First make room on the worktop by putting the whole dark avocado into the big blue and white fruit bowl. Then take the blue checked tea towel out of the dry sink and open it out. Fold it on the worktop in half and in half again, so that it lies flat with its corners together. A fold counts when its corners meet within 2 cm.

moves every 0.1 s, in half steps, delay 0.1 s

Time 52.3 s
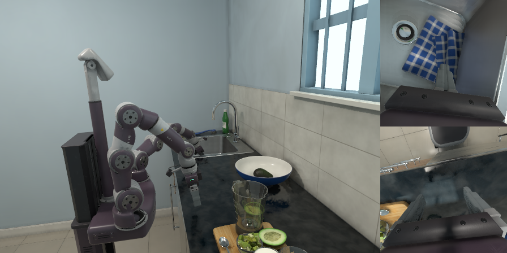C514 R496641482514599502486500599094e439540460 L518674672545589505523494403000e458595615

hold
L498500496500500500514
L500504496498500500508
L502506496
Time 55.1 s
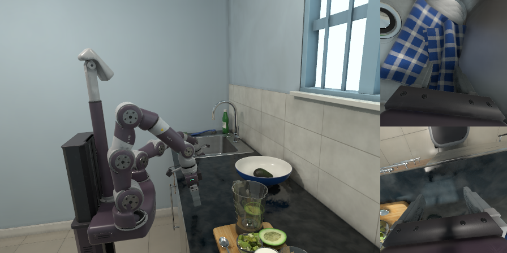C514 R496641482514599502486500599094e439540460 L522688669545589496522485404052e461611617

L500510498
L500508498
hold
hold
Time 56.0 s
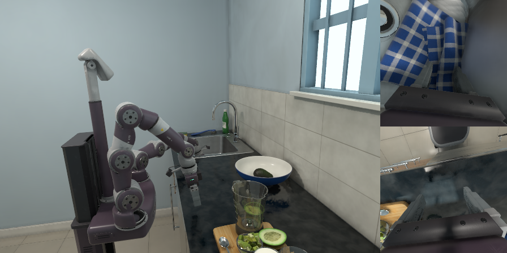C514 R496641482514599502486500599094e439540460 L522691669545589496522485404052e461614617

L498504498
L498504496
L498506496
L500506498
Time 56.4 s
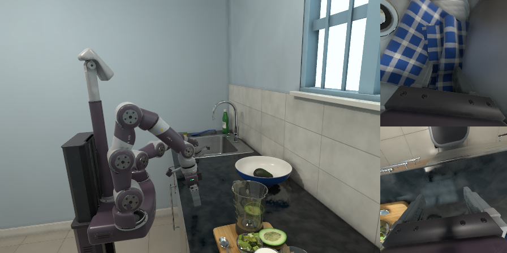C514 R496641482514599502486500599094e439540460 L522692669545589496522485404052e461614617

L498504498
L498504498
hold
L500502498
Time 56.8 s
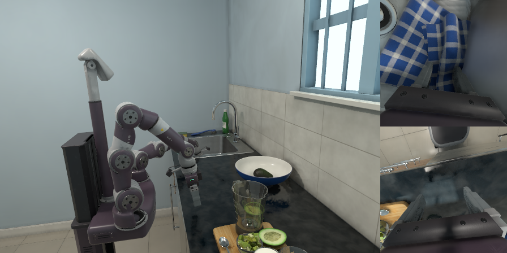C514 R496641482514599502486500599094e439540460 L522694669545589496522485404052e461616617

hold
L498502498
L498502498
L498502498
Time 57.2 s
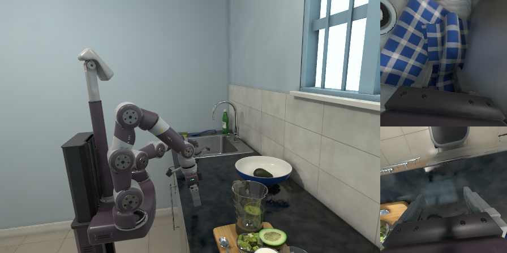C514 R496641482514599502486500599094e439540460 L522694669545589496522485404052e461617617

L498502498
L498504498
hold
hold
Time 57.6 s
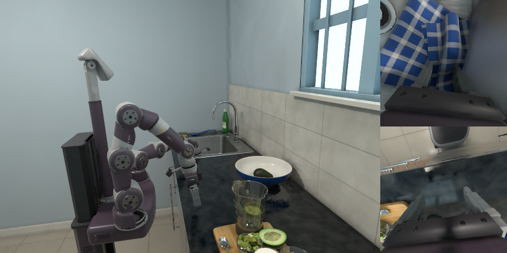C514 R496641482514599502486500599094e439540460 L522695669545589496522485404052e461617617

hold
hold
L500504496500500500492
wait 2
L498502498
L498504498500500500493
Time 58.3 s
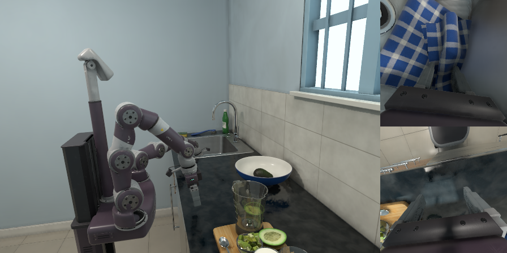C514 R496641482514599502486500599094e439540460 L522695669545589496522485404044e461618617

hold
hold
hold
L498504498500500500492
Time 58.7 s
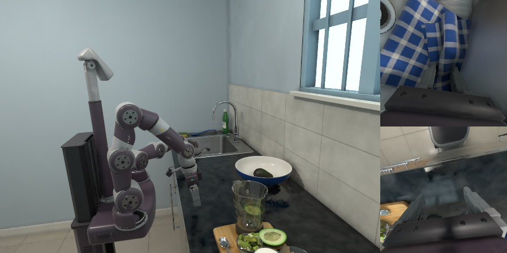C514 R496641482514599502486500599094e439540460 L522695669545589496522485404038e461618617

hold
hold
hold
L500504498500500502492
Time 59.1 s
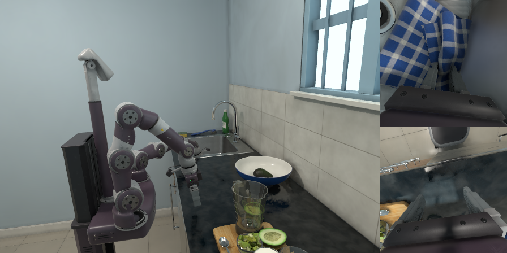C514 R496641482514599502486500599094e439540460 L522695669545589496521485404031e461618617

hold
L498504498
hold
L498504498500500500490
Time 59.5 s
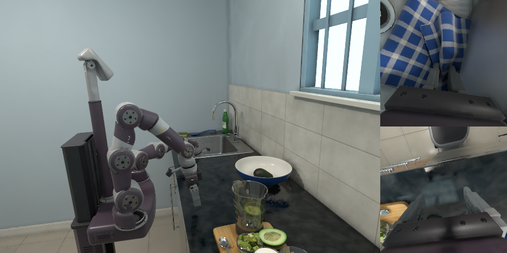C514 R496641482514599502486500599094e439540460 L522695669545589496521484404025e461619617

L498504498502500500490
hold
L500504500
L500504500500498500491
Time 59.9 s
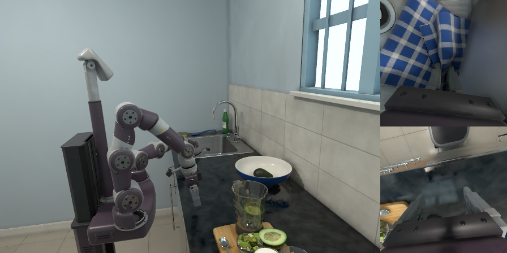C514 R496641482514599502486500599094e439540460 L522695668545589496521485403017e461618617

hold
hold
L498506498
L498506498500500502494
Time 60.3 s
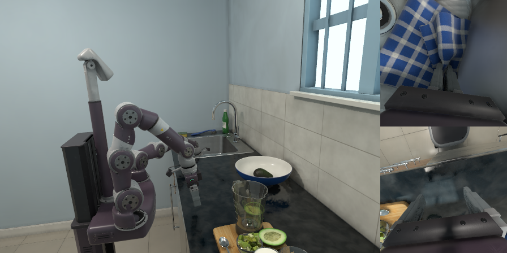C514 R496641482514599502486500599094e439540460 L522695669545589496522485404012e461618617

hold
L498506500502500500495
L498504500502500500495
L498506498500500500495
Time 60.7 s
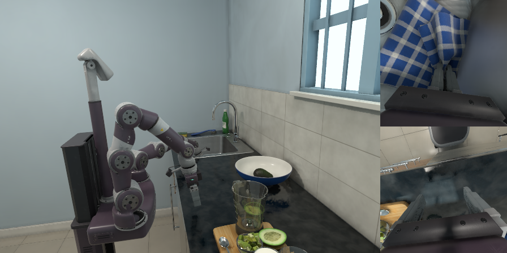C514 R496641482514599502486500599094e439540460 L522694669545589496522485404009e461617617

hold
hold
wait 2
L498496502502500500500
L496484504504500500500
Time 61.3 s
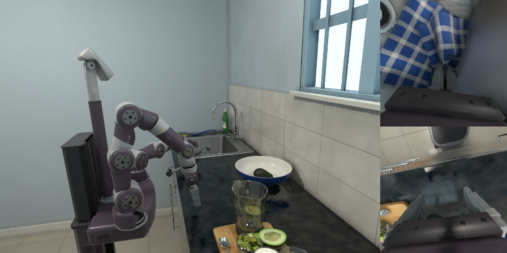C514 R496641482514599502486500599094e439540460 L522694669545589496522484404009e461617617

L496470506508500501500
L493456507510500499500
L493440511510500497500
L493430513512498497500
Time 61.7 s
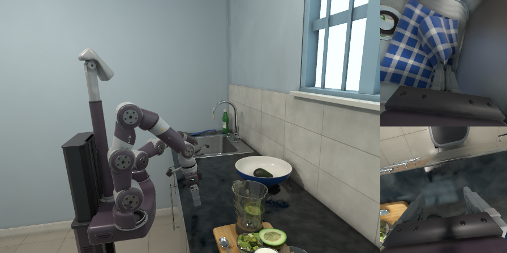C514 R496641482514599502486500599094e439540460 L521687671546589501522490403006e461609617

L493428513512500497500
L497426514512502495500
L499426512515502493500
L499424510515502493500
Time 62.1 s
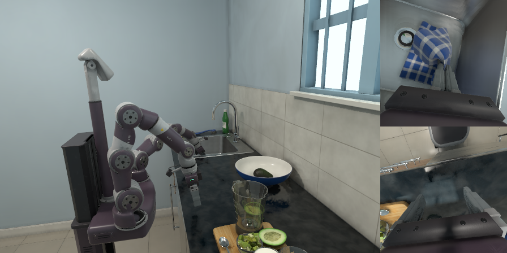C514 R496641482514599502486500599094e439540460 L520672674549587510521499402006e458596615

L499422508514504495500
L497424508514504495500
L499426508519502494500
L499426510523502494500
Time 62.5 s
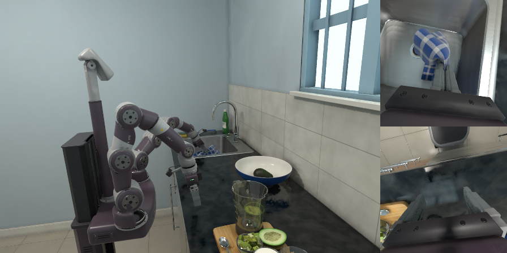C514 R496641482514599502486500599094e439540460 L520655676553582519520510402006e456584611

L499426510525502494500
L499426512525500492500
L499434510521500494500
L499446508516500495500
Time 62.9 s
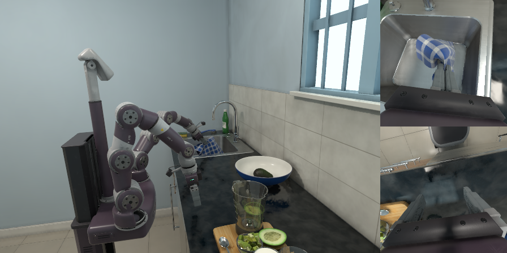C514 R496641482514599502486500599094e439540460 L521640679558575533520526405006e453573606

L500458504512500497500
L498472502510500497500
L498484500
L498492498
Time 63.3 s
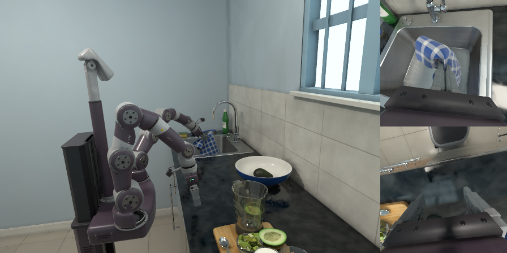C514 R496641482514599502486500599094e439540460 L521632681559570539520534408006e451569603

hold
hold
R498498498 L498496498
R498492498e500494500 L498490498e500494502
